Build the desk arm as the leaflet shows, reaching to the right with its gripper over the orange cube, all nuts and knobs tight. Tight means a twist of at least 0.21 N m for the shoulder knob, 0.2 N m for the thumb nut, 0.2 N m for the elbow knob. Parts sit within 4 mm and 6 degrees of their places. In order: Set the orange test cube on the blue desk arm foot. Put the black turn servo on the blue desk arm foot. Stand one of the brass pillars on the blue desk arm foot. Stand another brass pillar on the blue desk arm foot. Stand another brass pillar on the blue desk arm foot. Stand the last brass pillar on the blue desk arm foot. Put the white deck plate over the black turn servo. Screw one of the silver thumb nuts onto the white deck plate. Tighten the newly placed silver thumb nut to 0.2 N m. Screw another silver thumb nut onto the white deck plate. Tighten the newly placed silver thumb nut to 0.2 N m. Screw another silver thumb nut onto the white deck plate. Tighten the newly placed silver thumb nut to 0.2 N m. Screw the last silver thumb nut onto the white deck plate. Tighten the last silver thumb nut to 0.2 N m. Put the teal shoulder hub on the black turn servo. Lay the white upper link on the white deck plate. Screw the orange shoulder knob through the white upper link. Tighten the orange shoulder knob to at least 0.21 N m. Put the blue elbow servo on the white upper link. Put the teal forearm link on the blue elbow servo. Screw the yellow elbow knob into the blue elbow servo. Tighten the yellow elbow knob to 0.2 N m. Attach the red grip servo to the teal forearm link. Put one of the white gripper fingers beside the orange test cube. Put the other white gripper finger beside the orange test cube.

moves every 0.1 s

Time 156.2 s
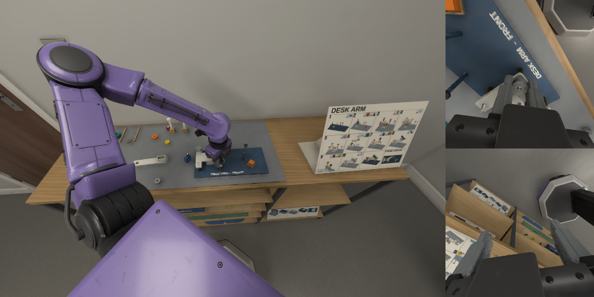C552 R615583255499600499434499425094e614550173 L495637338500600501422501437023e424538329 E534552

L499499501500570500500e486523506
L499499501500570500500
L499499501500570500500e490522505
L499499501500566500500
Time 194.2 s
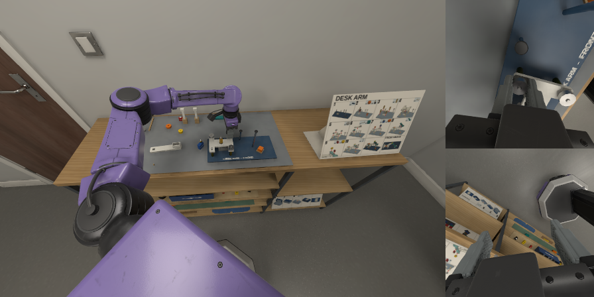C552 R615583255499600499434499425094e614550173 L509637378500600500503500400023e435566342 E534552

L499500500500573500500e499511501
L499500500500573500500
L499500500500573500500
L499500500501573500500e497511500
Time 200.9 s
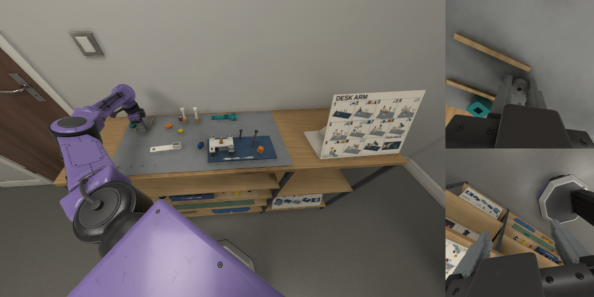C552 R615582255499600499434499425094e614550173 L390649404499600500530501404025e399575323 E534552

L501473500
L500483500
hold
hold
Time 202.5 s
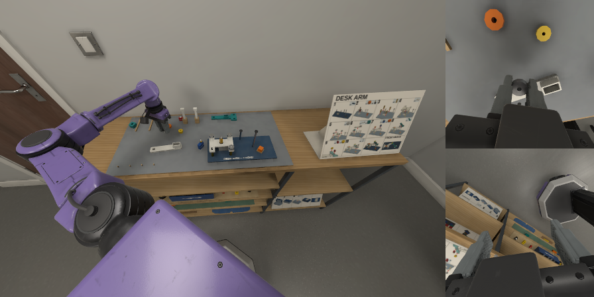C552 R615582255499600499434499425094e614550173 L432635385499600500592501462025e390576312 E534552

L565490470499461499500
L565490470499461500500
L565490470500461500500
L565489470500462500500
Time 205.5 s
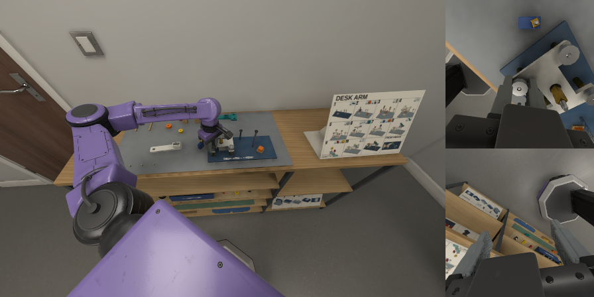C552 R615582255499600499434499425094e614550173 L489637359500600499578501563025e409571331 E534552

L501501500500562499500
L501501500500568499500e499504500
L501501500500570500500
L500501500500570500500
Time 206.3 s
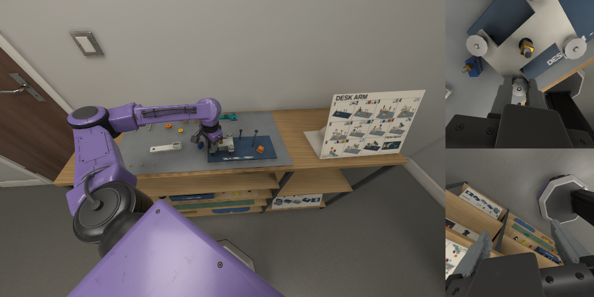C552 R615582255499600499434499425094e614550174 L489637357499600500558501419025e409573331 E534552

L500501500500570500500
L500501501500570500500
Re500499500 L500500501500569500500e500505500
L500500501500569500500
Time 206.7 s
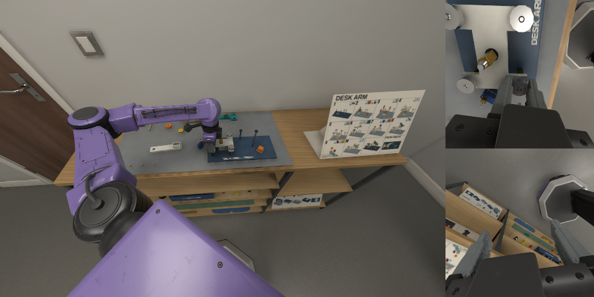C552 R615582255499600499434499425094e614550174 L488637357499600501488500401025e409573331 E534552

L500500501500569500500
L500500501500569500500
L500500501500569500500
L500500501500569500500
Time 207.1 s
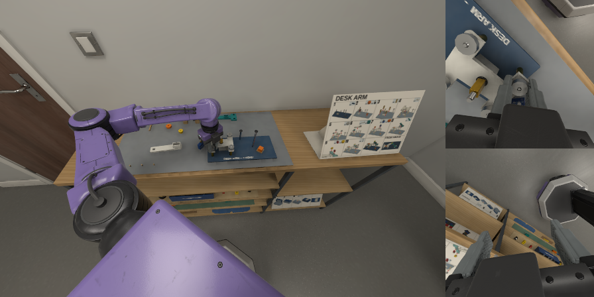C552 R615582255499600499434499425094e614550174 L487637357500600501419500442025e409575331 E534552

L500500501500570500500e500504499
L500500501500570500500
L500500501501570500500
L500500501501569500500
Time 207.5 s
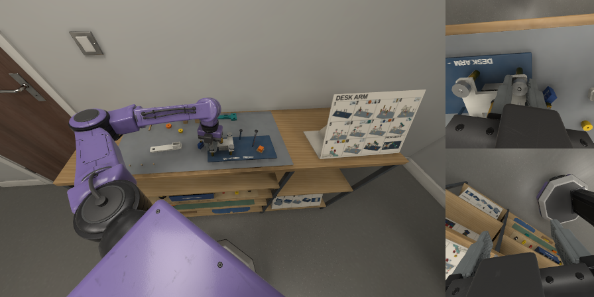C552 R615582255499600499434499425094e614550174 L487637358501600500402500522025e408575331 E534552

L500500501501569500500
Re500499500 L500500501500569500500e501504500
L501500501500569500500
L501500501501566500500
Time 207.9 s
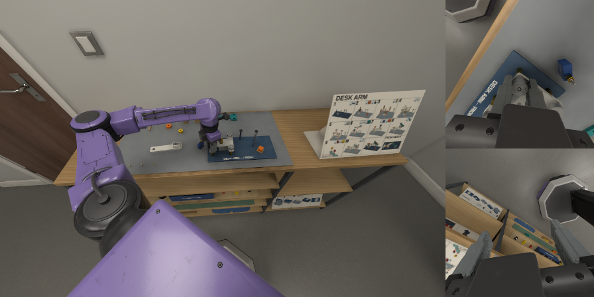C552 R615582255499600499434499425094e614550174 L487637359501600500459501591025e409576331 E534552

L501500501501546500500
L501500501500524500500
hold
hold
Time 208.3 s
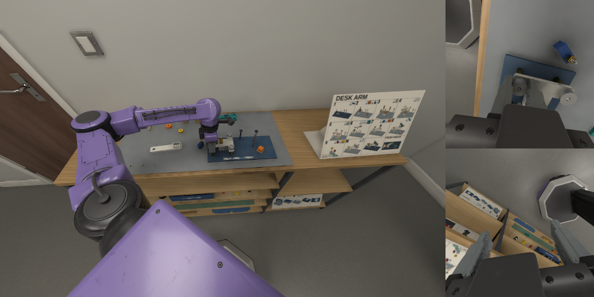C552 R615582255499600499434499425094e614550174 L488637359501600500489500599025e409577331 E534552

hold
L501500501500500500514
L501500501500500500509
hold
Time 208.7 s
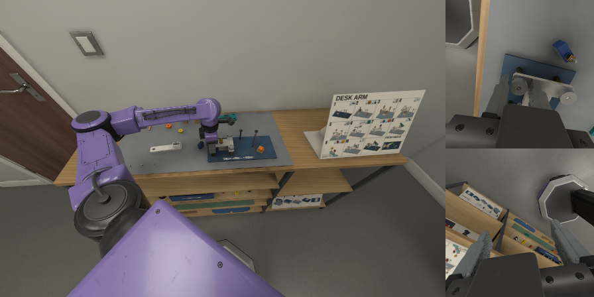C552 R615582255499600499434499425094e614550173 L488637359501600500490500599034e409577331 E534552

hold
L500499500500495500500
L499499500500476500500
L500500500500454500500
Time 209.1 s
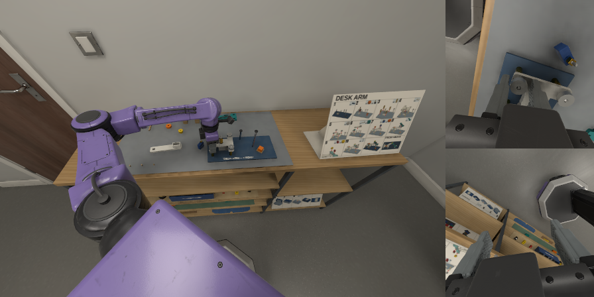C552 R615582255499600499434499425094e614550173 L488637359501600500482500598034e409576331 E534552

L500500500500437500500e499500499
L500500499500431500500
L500500500500430500500
L500500500500430500500
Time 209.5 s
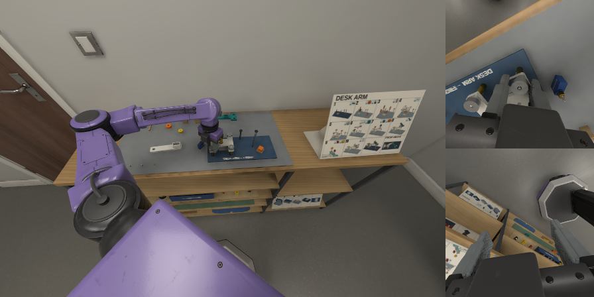C552 R615582255499600499434499425094e614550173 L487637359501600500412501548034e409576331 E534552

L500500500500430500500
L500500500500430500500
L499500500500430500500e501499500
L500500500500430500500
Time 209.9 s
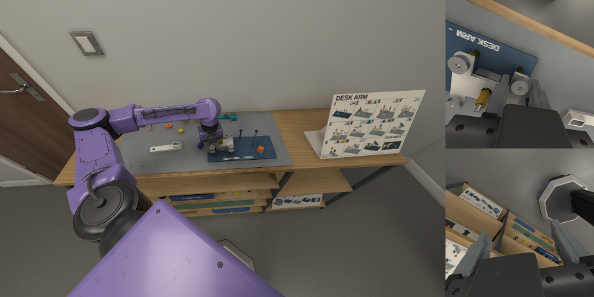C552 R615582255499600499434499425094e614550173 L487637358500600501406501466034e408574331 E534552

L500500500500429500500
L500499500500429500500
Re501500500 L500500499500430500500e501499500
L500500499499430500500
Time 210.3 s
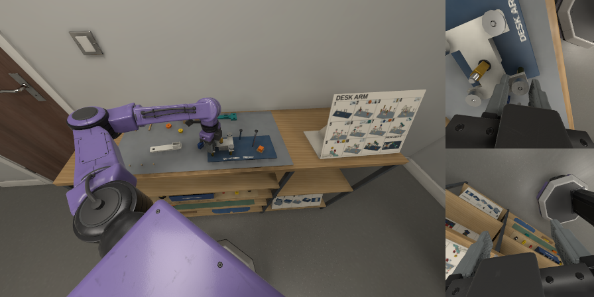C552 R615582255499600499434499425094e614550173 L488637357500600501463501407034e408574331 E534552

L500500500499430500500
L500500500500430500500
L500499500500430500500
L500500500500430500500e500499501
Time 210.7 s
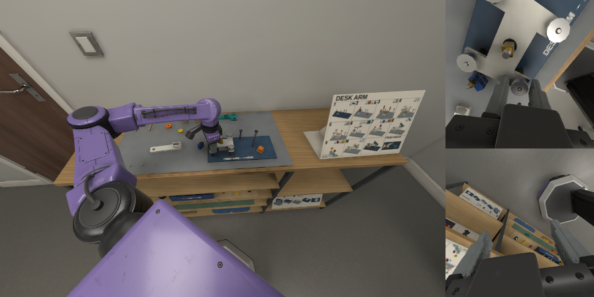C552 R615582255499600499434499425094e614550173 L488637357499600500545500411034e409573331 E534552

L500500500500430500500
L500500500500430500500
L500500500500430500500
L500500500500429500500e500500501
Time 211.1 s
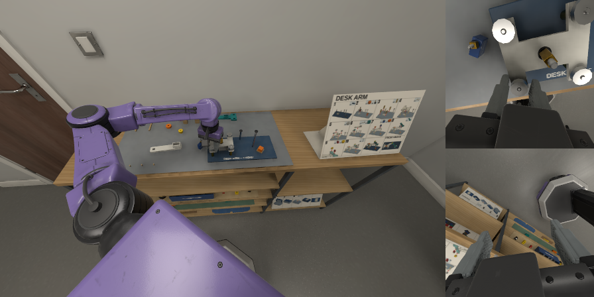C552 R615582255499600499434499425094e614550173 L489637358499600500597501474034e409572331 E534552

L500500500500429500500
L500500500500430499500
L500500500500430499500
L500500500500434499500
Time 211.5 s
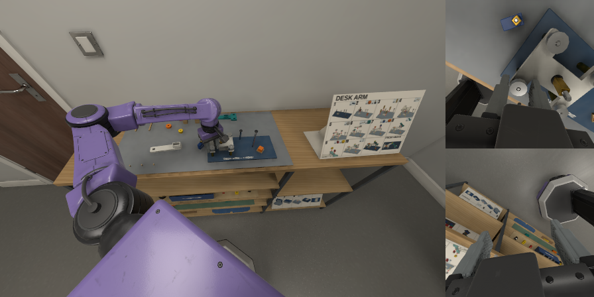C552 R615582255499600499434499425094e614550173 L489637359500600499583500555034e409572331 E534552

L500500500500453500500
L500500500500476500467
hold
hold
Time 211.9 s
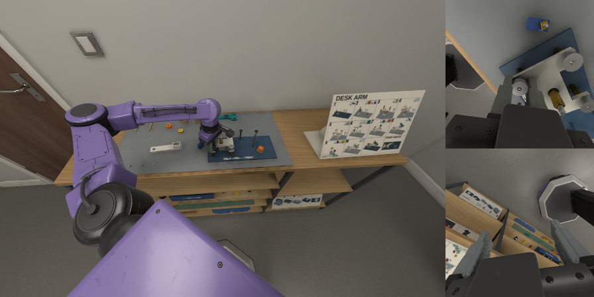C552 R615582255499600499434499425094e614550174 L489637359501600499562500578025e409571332 E534552

hold
L500499501500504500500
L500499501500524500500
L500499501500546500500e500505501
L500499501500563500500
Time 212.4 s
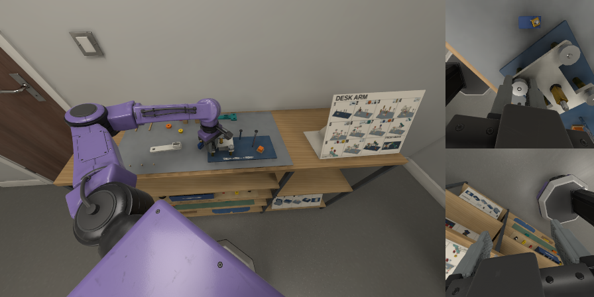C552 R615582255499600499434499425094e614550174 L489637359501600499578500562025e409571331 E534552

L500499501500569500500
L500499501500571500500
L500499501500571500500
L500499501500572500500
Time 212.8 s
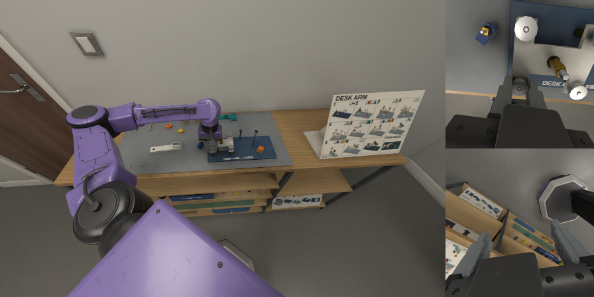C552 R615582255499600499434499425094e614550174 L489637358500600499600500495025e409572331 E534552

L500499501500572500500e500504501
L500499501500571500500
L500499501501571500500
L500499501501571500500
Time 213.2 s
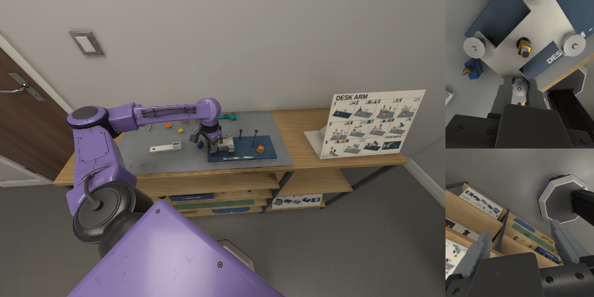C552 R615582255499600499434499425094e614550174 L488637357499600499554500416025e409573331 E534552

L500499501500571500500
Re500499500 L500499501500571500500e500504500
L500499501501571500500
L500499501500571500500
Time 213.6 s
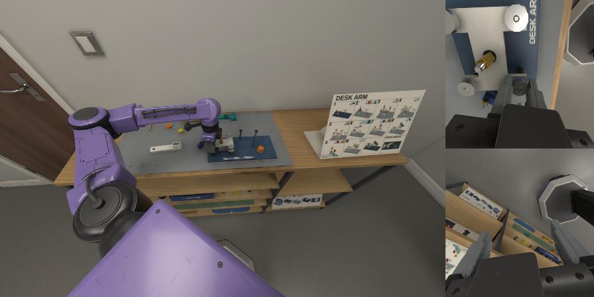C552 R615582255499600499434499425094e614550174 L488637357499600500472500404025e409574331 E534552

L500499501500570500500
L500499501500570500500
L500499501500570500500e499504499
L500499501500570500500
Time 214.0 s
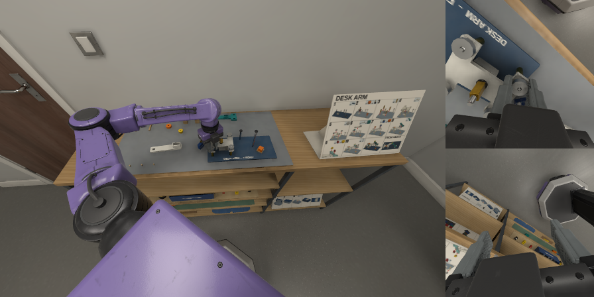C552 R615582255499600499434499425094e614550174 L487637358500600500409500458025e409574331 E534552

L500499501500570500500
L500499501500570499500
L500499501500571499500
L500499501500571499500
